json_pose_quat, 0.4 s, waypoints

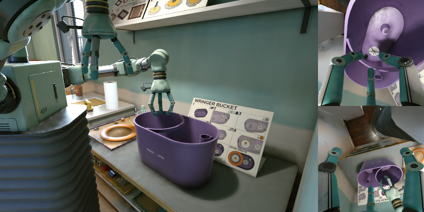R 361 -128 1280, 0 0 -100, 0 100 0, 142, tips 0 -82 147, 71 41 147, -71 41 147. L 538 108 1067, 4 -21 -98, -5 98 -21, 44, tips 0 30 147, 26 -15 147, -26 -15 147. Base. Camera 511 -655 1332, 2 96 -29, 100 -2 -1
{"right": {"position": [0.361, -0.128, 1.280], "rotation": [0.002, -0.001, -1.000, -0.001], "gripper": 0.142, "thumb": [0.000, -0.082, 0.147], "index": [0.071, 0.041, 0.147], "middle": [-0.071, 0.041, 0.147]}, "left": {"position": [0.538, 0.108, 1.067], "rotation": [0.016, -0.029, 0.994, -0.104], "gripper": 0.044, "thumb": [0.000, 0.030, 0.147], "index": [0.026, -0.015, 0.147], "middle": [-0.026, -0.015, 0.147]}, "base": [0.000, 0.000, 0.000]}

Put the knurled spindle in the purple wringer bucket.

{"right": {"position": [0.361, -0.127, 1.280]}, "left": {"position": [0.485, 0.274, 1.062], "rotation": [0.013, -0.074, 0.994, -0.082], "thumb": [0.000, 0.030, 0.146]}}
